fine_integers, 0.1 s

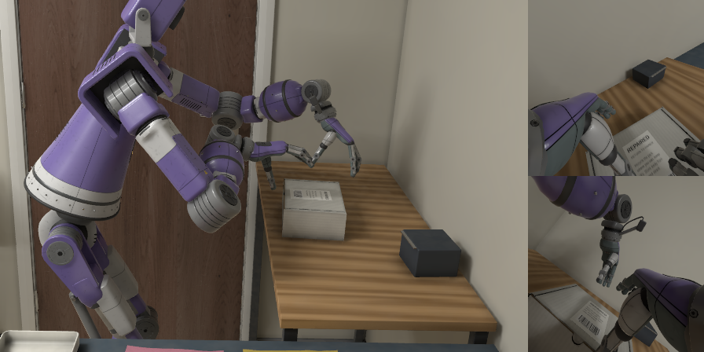R 469 -19 148, 60 1 -80, 80 2 60, 96, tips 15 -12 123, 21 105 124, 4 107 126, -13 107 122. L 600 22 155, -26 -26 -93, -94 29 18, 96, tips 15 13 123, 21 -106 124, 4 -106 125, -13 -107 122. Base. Camera 111 -1710 748, 16 93 -33, 99 -15 6
46881,-1950,14846,18295,18823,6159,9600,1517,-1185,12313,2102,10538,12433,416,10651,12561,-1270,10657,12201,59957,2174,15519,16744,-22079,726,9600,1515,1267,12286,2148,-10553,12409,416,-10633,12511,-1292,-10729,12190,0,0,0

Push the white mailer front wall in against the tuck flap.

47766,-5021,16262,18118,18822,6326,9600,1527,-1225,12304,2094,10534,12452,421,10674,12557,-1263,10657,12206,59923,5262,17001,16789,-22488,1118,9600,1547,1222,12257,2155,-10502,12397,409,-10654,12508,-1286,-10719,12198,3,-7,-1
